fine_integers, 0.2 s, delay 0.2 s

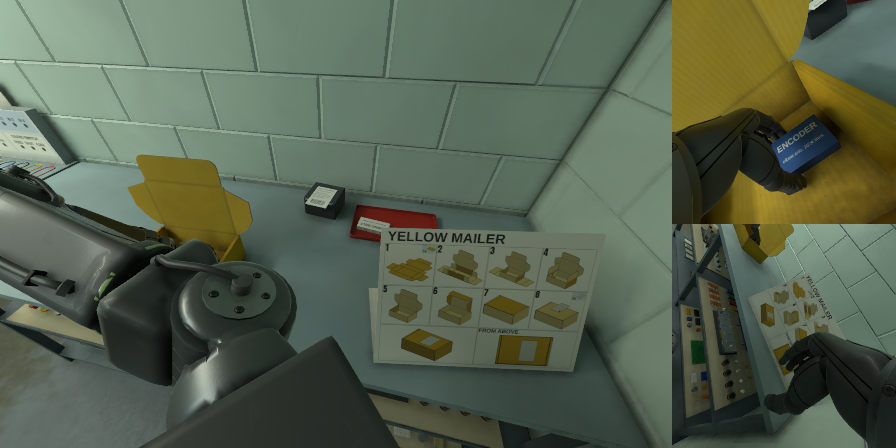R 401 -171 987, 21 13 -97, 7 99 15, 43, tips 12 12 104, 18 67 105, 3 67 105, -11 68 102, -23 70 92. L 11 668 819, 10 -9 -99, -64 -77 0, 55, tips 12 -6 105, 18 -73 105, 3 -74 105, -11 -73 102, -23 -75 92. Base. Head 59 41. Camera 94 73 1393, 39 64 -66, 86 -51 0
40092,-17116,98718,1204,29220,2134,4326,1243,1150,10409,1752,6731,10522,323,6741,10521,-1059,6770,10222,-2291,6960,9212,1077,66811,81879,29017,-10542,1992,5534,1240,-561,10451,1758,-7346,10540,307,-7363,10526,-1063,-7345,10173,-2343,-7519,9169,0,0,0,10301,7226

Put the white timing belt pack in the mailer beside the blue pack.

40087,-17104,98722,1202,29213,2126,4338,1307,1192,10407,1748,6747,10523,326,6750,10520,-1056,6786,10224,-2294,6962,9213,1277,66681,89028,29018,-10541,1992,5501,1243,-574,10453,1756,-7326,10540,308,-7344,10524,-1060,-7365,10173,-2341,-7514,9190,6,-6,-1,10294,7227
